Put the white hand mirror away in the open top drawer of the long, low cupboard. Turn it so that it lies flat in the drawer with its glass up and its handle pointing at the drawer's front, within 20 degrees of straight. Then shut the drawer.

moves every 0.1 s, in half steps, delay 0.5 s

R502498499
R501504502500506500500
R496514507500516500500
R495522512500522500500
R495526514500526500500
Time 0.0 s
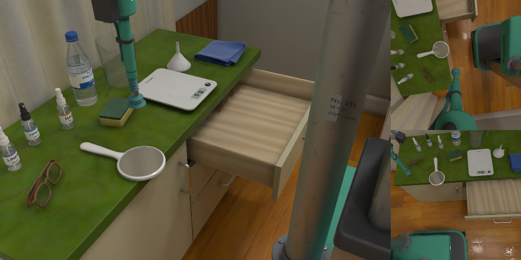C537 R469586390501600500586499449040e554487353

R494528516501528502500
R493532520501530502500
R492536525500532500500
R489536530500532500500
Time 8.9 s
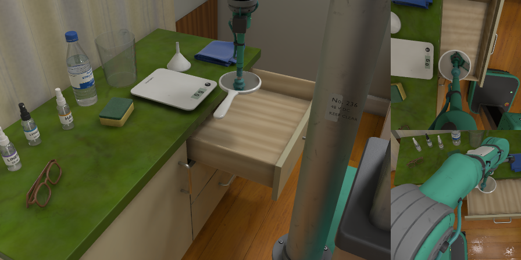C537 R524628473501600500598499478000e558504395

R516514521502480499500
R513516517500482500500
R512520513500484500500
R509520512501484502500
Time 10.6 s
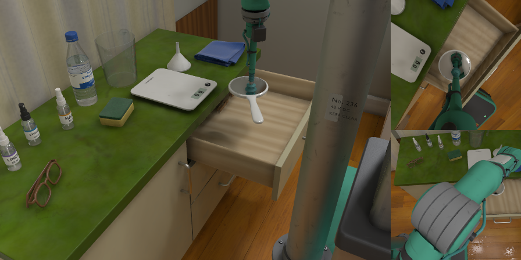C537 R533641485501600500598499521000e560514408

R498536499500492500500
R496536501502490499500
R495532503502488501500
R493526504501486502500
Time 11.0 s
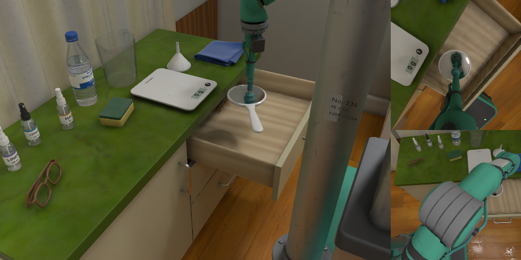C537 R533648485500600500597500524000e559518410

R492526502500484500500
R490526503500482500500
R488522503500478500500
R487520506500474500500
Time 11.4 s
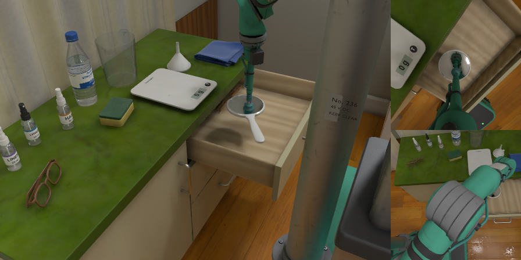C537 R533657485501600500596499529000e557522412

R485520506500474500500
R485522504501474502500
R483516507502470501500
R483514507502468499500
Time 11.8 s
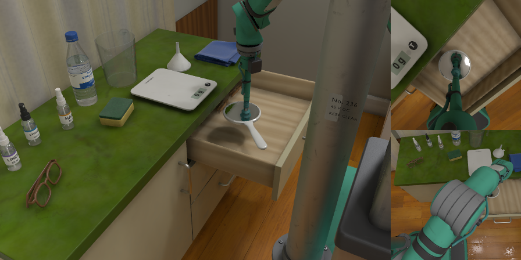C537 R531663485501600500591499541000e556526415

R485512506500468500500
R486512504500468500500
R488510503500468500500
R490510503500470500500
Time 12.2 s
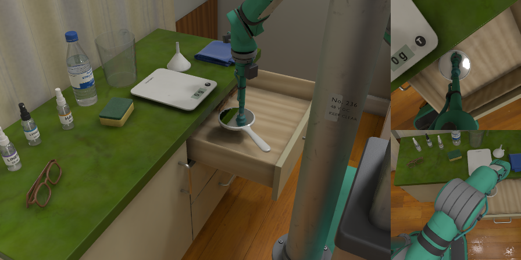C537 R527668486500600500581500558000e554531417

R494512502500474500500
R496510501501476502500
R498506501501478502500
R500506500500482500500
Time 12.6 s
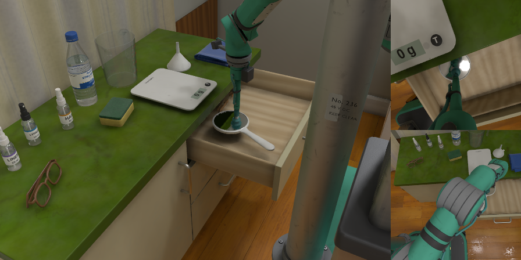C537 R524672488500600501565499576000e551534418

R500506500500484500500
R500506500500486500500
R500502500500490500500
R500500500
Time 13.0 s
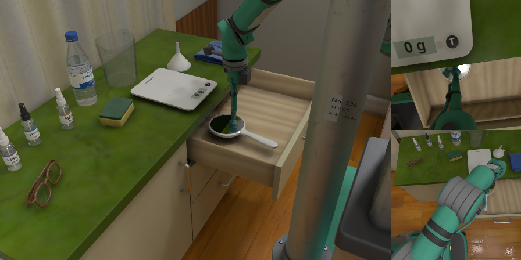C537 R522674488500600501547499588000e550536419

hold
hold
R502500499
R502506501
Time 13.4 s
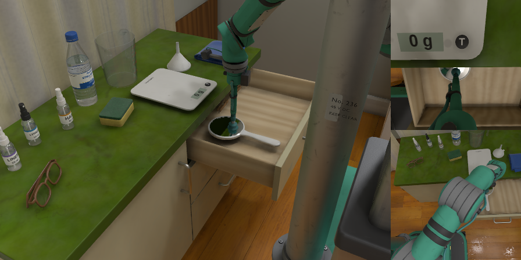C537 R522676488500600501535499594000e550537420

R502510501
R501510502
R501508502
R500508500
R500508500
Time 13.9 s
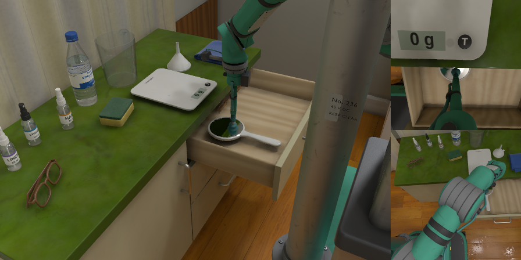C537 R522677488500600501534499594000e550538420

R500506500
R500504500
R499504498
R499506498
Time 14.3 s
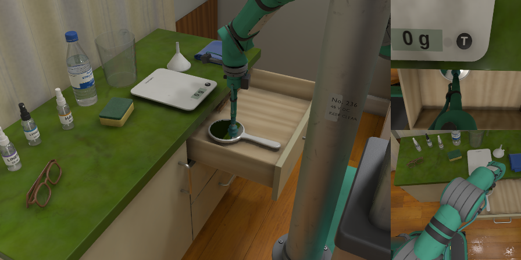C537 R522679488500600501534499594000e550539421

R502498499
hold
R500498500
hold
hold
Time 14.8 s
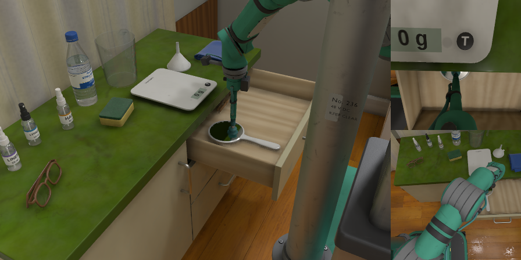C537 R522680488500600501534499594000e549541421

hold
R500498500500500500530
hold
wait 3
R501498498
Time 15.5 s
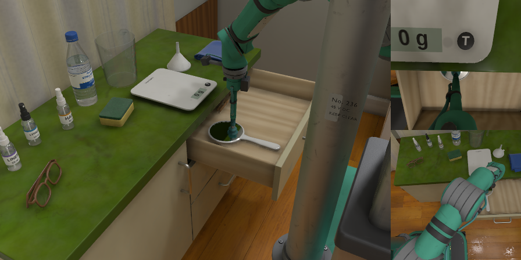C537 R522680488500600501534499594000e549541421

hold
R502498499
hold
hold
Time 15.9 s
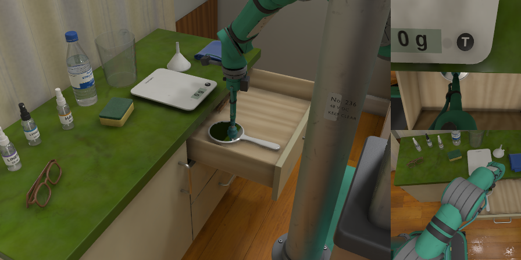C537 R522681488500600501534499594040e549540421

hold
R501486498
R501474498
R504458499501502502500
R507448496501504504500
R511438495503508505500
R514438490504510507500
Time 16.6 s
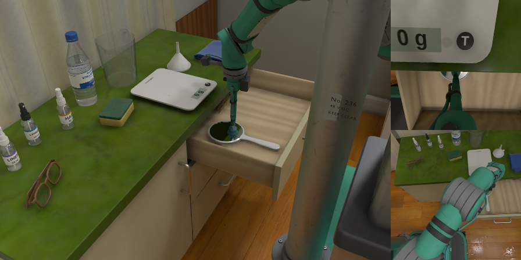C537 R522681488500600500534500594040e549540421

R518442489505510509500
R520446490506512513500
R523452486507518517500
R526456481506520521500
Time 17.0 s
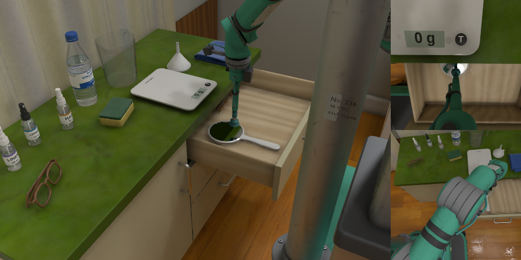C537 R523671488498600502536499593040e551534419

R527460478506522523500
R530464480507522525500
R531470477507522525500
R533474477505522526500
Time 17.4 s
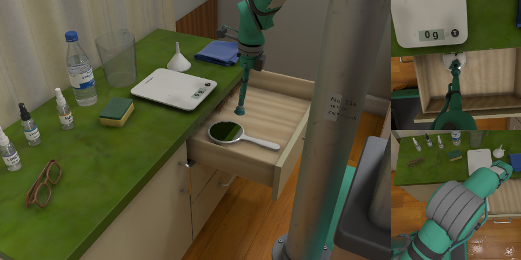C537 R527659485490599507544498590040e557522412

R533478475505522526500
R535482474503522526500
R534486472501522529500
R536488474501522529500
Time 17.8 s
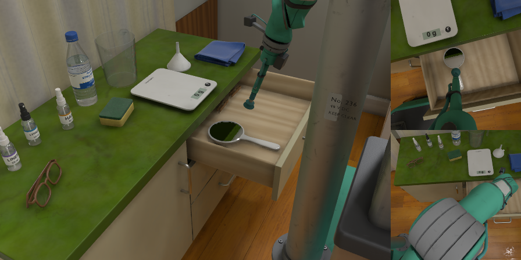C537 R533651481474595516559503581040e567512403

R538490471501520529500
R537492469502520531500
R537492469501520533500
R539492469499520533500
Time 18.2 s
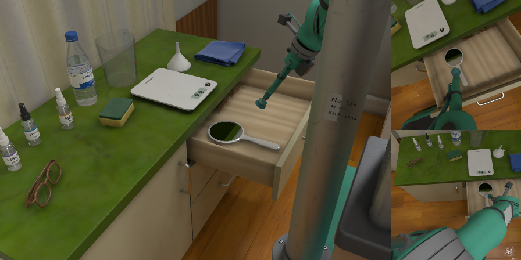C537 R541647475459588524570513570040e577508394

R540494471496518532500
R542498470496516532500
R544502470497516534500
R543506468497516534500
